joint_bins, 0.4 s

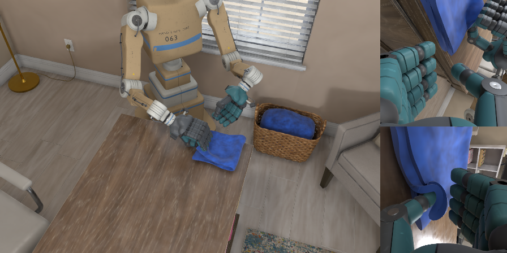R joints 41 27 78 61 -65 -36, 769 -194 837, 62 58 -53, 40 35 85, 22, tips 0 -25 180, 43 22 183, 14 22 183, -14 22 183, -43 22 183. L joints 46 6 80 -123 88 -52, 653 -37 838, 17 -80 -58, 12 -57 82, 26, tips 0 27 180, 43 -24 183, 14 -24 183, -14 -24 183, -43 -24 183. Torso joints 366. Camera 1728 -751 2145, -61 31 -73, 45 89 0

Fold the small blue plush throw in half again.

123 125 139 128 123 129 36 128 128 128 128 128 128 128 128 128 128 128 128 128 128 128 128 128 128 128 128 128 43 128 128 128 128 128 128 128 128 128 128 128 128 128 128 128 128
